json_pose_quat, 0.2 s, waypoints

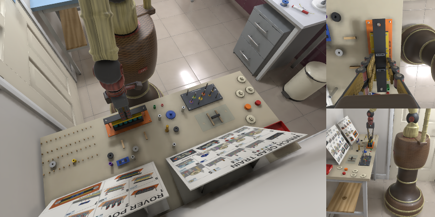R 441 -230 100, 0 0 -100, -98 21 0, 27. Base. Camera 812 -298 774, -38 29 -88, 57 82 2
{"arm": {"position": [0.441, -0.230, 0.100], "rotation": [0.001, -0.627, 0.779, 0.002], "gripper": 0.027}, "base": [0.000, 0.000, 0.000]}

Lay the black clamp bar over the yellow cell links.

{"arm": {"position": [0.441, -0.230, 0.096], "rotation": [0.001, -0.627, 0.779, 0.001], "gripper": 0.000}}
